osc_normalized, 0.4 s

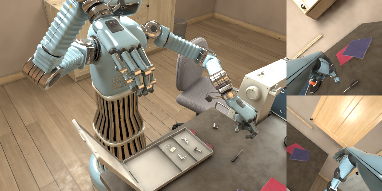R 540 -258 546, 0 0 -100, 100 0 0, 108, tips 16 23 126, 25 155 127, 7 155 127, -11 156 122, -28 156 103. L 667 210 149, -1 0 -100, -99 -11 1, 10, tips 18 -65 127, 16 -112 128, 7 -70 81, -9 -63 72, -20 -61 63. Camera 983 -565 891, -63 49 -60, 61 79 0

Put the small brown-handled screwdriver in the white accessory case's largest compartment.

[0.000, 0.000, 0.000, 0.000, 0.000, 0.000, -1.00, 0.000, 0.000, 0.000, 0.000, 0.000, 0.000, 0.000, 0.000, 0.000, 0.000, 0.000, 0.000, 0.000, 0.000, 0.000, 0.084, -0.057, -0.257, 0.001, -0.007, 0.012, 0.85, 0.000, 0.000, 0.000, 0.000, 0.000, 0.000, 0.000, 0.000, 0.000, 0.000, 0.000, 0.000, 0.000, 0.000, 0.000]
